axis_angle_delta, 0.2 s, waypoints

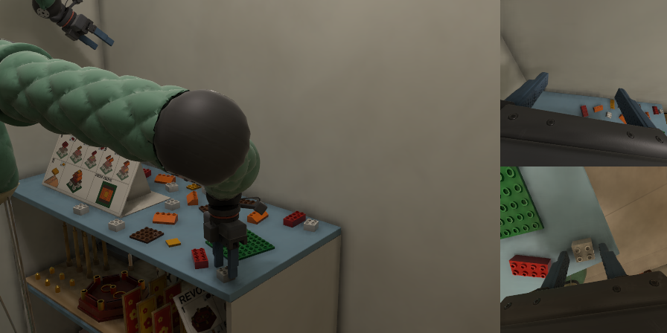R 443 -476 29, 0 0 -100, -22 -98 0, 50. L 705 380 440, 75 -18 -64, -8 -98 18, 110. Base. Camera -312 -1281 643, 68 66 -32, 69 -72 -1

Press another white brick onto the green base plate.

right position: -0.1 -0.1 -1.1; rotation: -0.25 -0.34 -0.91 0.4
left position: -0.1 0.0 0.1
base: 0.0 0.0 0.0
